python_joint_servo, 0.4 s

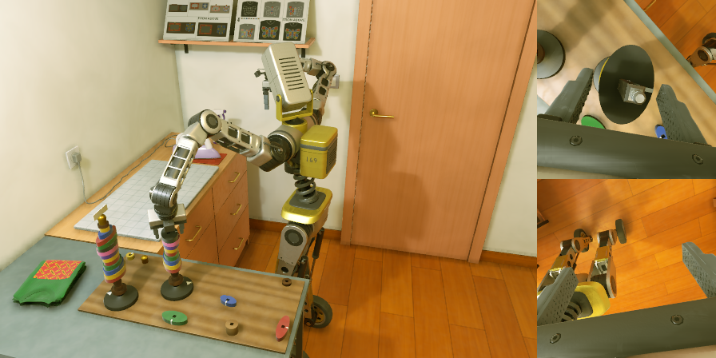R joints 1 118 36 120 -47 103 -136, 273 -297 1256, 0 0 -100, 0 -100 0, 110. L joints 142 37 103 79 50 83 -148, 238 614 1099, 29 -32 -90, -73 -68 0, 68. Torso joints 482. Base. Camera -535 1504 1894, 37 -80 -47, -91 -41 -2
right.servo_j([0.015, 2.055, 0.631, 2.092, -0.812, 1.804, -2.368])
right.gripper.move(0.110)
left.servo_j([2.470, 0.654, 1.798, 1.374, 0.866, 1.454, -2.575])
left.gripper.move(0.068)
torso.move(0.482)
base.move(0.000, 0.000, 0.000)

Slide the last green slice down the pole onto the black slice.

right.servo_j([0.014, 2.056, 0.631, 2.092, -0.812, 1.803, -2.368])
left.servo_j([2.482, 0.767, 1.716, 1.343, 0.949, 1.385, -2.472])
left.gripper.move(0.060)
